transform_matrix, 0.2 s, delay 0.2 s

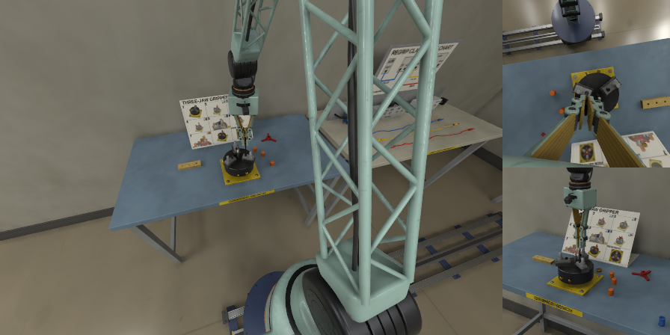R 695 49 216, 0 -1 -100, 28 96 -1, 6. Camera 56 190 745, 65 -17 -74, -26 -97 0
matrix: -0.961 0.277 0.000 0.695 0.277 0.961 -0.006 0.049 -0.001 -0.005 -1.000 0.216; gripper: 0.006

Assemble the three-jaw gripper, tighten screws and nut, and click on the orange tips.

matrix: -0.980 0.199 0.003 0.695 0.199 0.980 0.004 0.049 -0.002 0.005 -1.000 0.216; gripper: 0.000
